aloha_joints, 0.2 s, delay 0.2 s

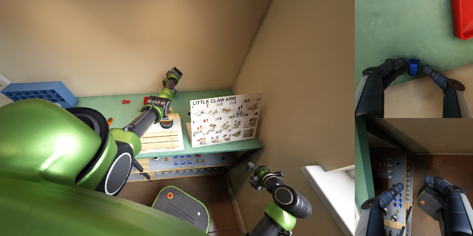R joints 17 -20 143 35 -83 129, 400 -241 828, 26 -1 -97, -75 -63 -19, 41, tips 0 -30 145, 12 28 147, -12 29 147. L joints 14 57 34 -39 -78 -94, 766 458 819, 14 0 -99, -6 100 0, 38, tips 0 28 146, 12 -27 146, -12 -27 147. Torso joints 502. Base. Camera 100 36 1501, 54 28 -79, 46 -89 0
[0.246, 0.997, 0.596, -0.673, -1.363, -1.642, 0.30, 0.000, 0.028, 0.146, 0.012, -0.027, 0.146, -0.012, -0.027, 0.147, 0.290, -0.352, 2.488, 0.615, -1.442, 2.252, 0.33, 0.000, -0.030, 0.145, 0.012, 0.028, 0.147, -0.012, 0.029, 0.147, 0.502, 0.000, 0.000, 0.000]

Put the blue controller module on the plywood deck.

[0.246, 0.998, 0.585, -0.674, -1.355, -1.634, 0.24, 0.000, 0.023, 0.146, 0.012, -0.023, 0.147, -0.012, -0.022, 0.147, 0.289, -0.352, 2.487, 0.615, -1.441, 2.252, 0.33, 0.000, -0.029, 0.145, 0.012, 0.029, 0.147, -0.012, 0.029, 0.147, 0.502, 0.000, 0.000, 0.000]
